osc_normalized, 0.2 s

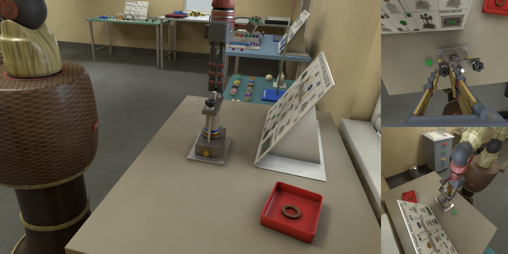R 607 -90 1000, 0 0 -100, -36 -93 0, 27. Base. Camera 495 -913 1263, 4 89 -44, 100 -3 3

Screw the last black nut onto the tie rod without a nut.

[-0.003, 0.004, -0.019, 0.000, 0.000, 0.000, 0.71, 0.000, 0.000, 0.000]
